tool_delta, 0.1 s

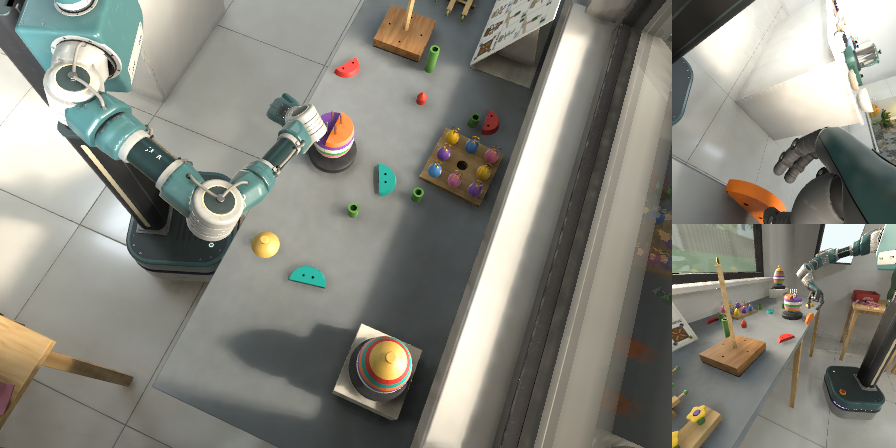R -84 1181 774, 20 91 37, -82 -5 57, 33, tips 15 23 124, 24 71 126, 6 70 125, -10 40 66, -21 39 60. Base. Camera 2061, 3 93 38, 100 -4 0

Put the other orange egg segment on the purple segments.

R498500505500500500499t500500500i500500499m500501499r500500500l500500500 B500500500
